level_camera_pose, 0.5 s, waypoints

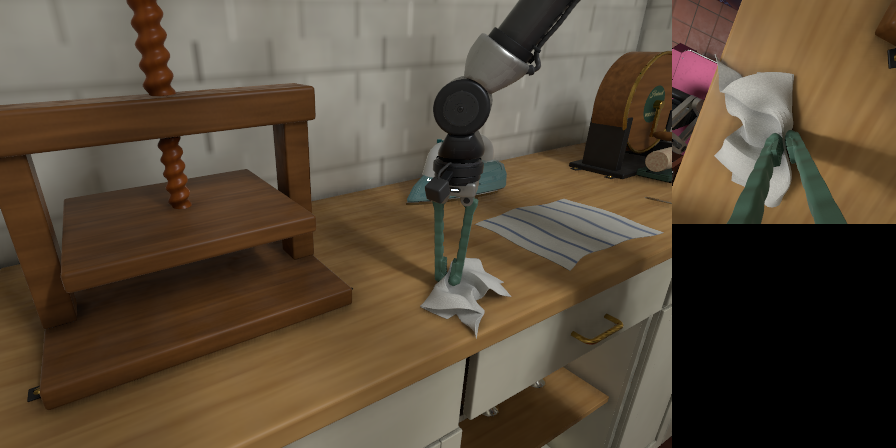R 171 346 597, 0 100 -1, -92 0 39, 2. Camera 372, -1 39 92, 100 2 0
R543587399500600499408500539002

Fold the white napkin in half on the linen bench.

R544586396500600500400500506005
